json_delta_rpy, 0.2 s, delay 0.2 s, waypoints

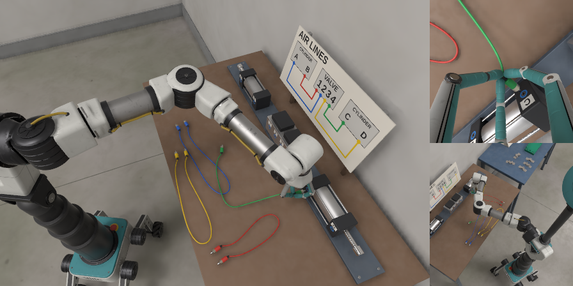R 121 -874 56, 6 -9 -99, 64 -76 10, 3, tips 0 -4 200, 7 7 200, -10 4 198. Base. Camera -313 -689 968, 56 10 -82, 11 -99 -4

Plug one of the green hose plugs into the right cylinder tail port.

{"arm": {"position": {"x": 2.7, "y": -3.3, "z": 0.5}, "grip": 0.00, "thumb": {"thumb_x": 0.0, "thumb_y": 5.5, "thumb_z": -2.2}, "index": {"index_x": -6.4, "index_y": -6.5, "index_z": -2.3}, "middle": {"middle_x": 0.3, "middle_y": 1.3, "middle_z": 0.2}}, "base": {"forward": 0.0, "left": -0.2, "turn_left": 0.0}}
